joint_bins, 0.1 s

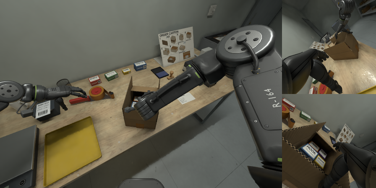R joints 108 9 -131 117 46 -74 130, 474 -27 1050, 13 -7 -99, 98 -12 14, 81, tips 13 -31 89, 18 110 90, 3 110 91, -11 111 88, -26 105 69. L joints -12 81 8 116 113 -48 -44, 439 302 1131, 15 -21 -97, -56 79 -26, 81, tips 13 10 103, 18 -89 104, 3 -90 105, -10 -90 102, -23 -88 86. Torso joints 871. Base. Head 0 49. Camera 131 2 1539, 66 0 -75, 0 -100 0

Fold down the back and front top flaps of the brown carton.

127 129 127 123 126 131 125 255 128 128 128 128 128 128 128 128 128 128 128 128 128 128 128 128 128 127 128 128 128 128 255 128 128 128 128 128 128 128 128 128 128 128 128 128 128 128 128 128 128 128 128 128
